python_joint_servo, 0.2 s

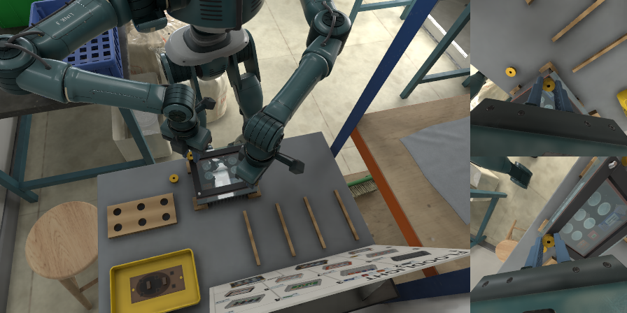R joints 98 61 -110 124 -94 77 -66, 368 -239 76, 0 1 -100, 78 62 0, 22. L joints 86 -14 -94 47 -91 85 89, 504 -122 76, 0 0 -100, 45 -89 0, 22. Torso joints 380. Base. Camera 759 -321 738, -44 24 -86, 44 90 3
right.servo_j([1.716, 1.063, -1.921, 2.162, -1.635, 1.340, -1.150])
right.gripper.move(0.022)
left.servo_j([1.494, -0.251, -1.642, 0.821, -1.588, 1.479, 1.547])
left.gripper.move(0.022)
torso.move(0.380)
base.move(0.000, 0.000, 0.000)

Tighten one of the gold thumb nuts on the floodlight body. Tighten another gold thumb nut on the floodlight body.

right.servo_j([1.694, 1.073, -1.892, 2.169, -1.644, 1.354, -0.634])
right.gripper.move(0.000)
left.servo_j([1.497, -0.249, -1.644, 0.830, -1.584, 1.480, 1.091])
left.gripper.move(0.000)
